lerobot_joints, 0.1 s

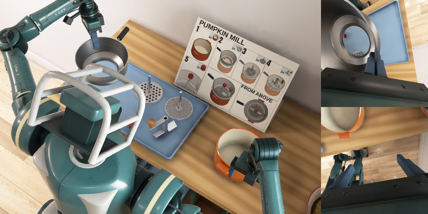R joints 103 92 -77 128 -74 110 -142, 288 -381 226, 0 0 -100, 0 -100 0, 110. L joints 103 60 -90 80 -69 105 -9, 467 353 224, -15 -23 -96, 53 80 -28, 3. Torso joints 395. Base. Camera -339 -432 1393, 50 30 -82, 56 -83 3
{"right_j1.pos": 102.7, "right_j2.pos": 92.2, "right_j3.pos": -77.2, "right_j4.pos": 127.7, "right_j5.pos": -74.2, "right_j6.pos": 110.2, "right_j7.pos": -141.7, "right_grip.pos": 100, "left_j1.pos": 103.1, "left_j2.pos": 59.9, "left_j3.pos": -89.9, "left_j4.pos": 80.3, "left_j5.pos": -69.1, "left_j6.pos": 105.2, "left_j7.pos": -8.6, "left_grip.pos": 3, "t1.pos": 394.5, "forward.pos": 0.0, "left.pos": 0.0, "turn_left.pos": 0.0}

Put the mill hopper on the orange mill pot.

{"right_j1.pos": 102.6, "right_j2.pos": 92.3, "right_j3.pos": -77.2, "right_j4.pos": 127.7, "right_j5.pos": -74.2, "right_j6.pos": 110.2, "right_j7.pos": -141.8, "right_grip.pos": 100, "left_j1.pos": 103.4, "left_j2.pos": 58.8, "left_j3.pos": -88.6, "left_j4.pos": 85.9, "left_j5.pos": -66.3, "left_j6.pos": 102.6, "left_j7.pos": 4.0, "left_grip.pos": 0, "t1.pos": 394.6, "forward.pos": 0.2, "left.pos": 0.0, "turn_left.pos": 0.0}
